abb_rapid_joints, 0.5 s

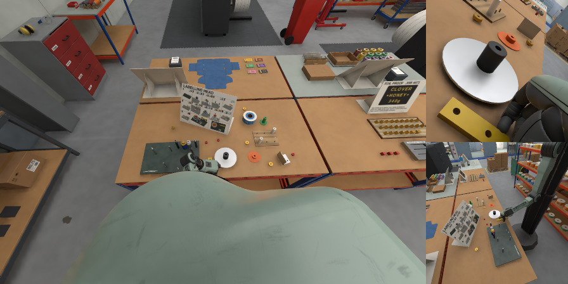R joints 8 -4 91 -36 -95 104, 398 -167 -2, 1 0 -100, -37 -93 0, 13, tips 22 33 128, 23 77 130, 8 52 90, -13 48 80. Torso joints 840. Base. Head -26 59. Camera 90 -30 944, 45 -23 -86, -45 -89 0
MoveAbsJ [7.6,-4.0,90.5,-35.8,-95.4,103.9], vmax, fine, tool0;
g_MoveTo 13.2;
Set_thumb [21.9,32.5,128.5];
Set_index [23.3,77.3,130.2];
Set_middle [8.0,52.4,90.0];
Set_ring [-13.4,48.5,80.1];
Set_torso [839.6];
Set_base [0.0,0.0,0.0];
Set_head [-26.5,59.5];

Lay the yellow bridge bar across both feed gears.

MoveAbsJ [7.6,-4.2,91.4,-35.8,-95.9,103.5], vmax, fine, tool0;
g_MoveTo 0.0;
Set_thumb [22.5,39.5,126.1];
Set_index [24.8,69.5,127.9];
Set_middle [8.0,52.3,83.3];
Set_ring [-13.4,48.6,73.4];
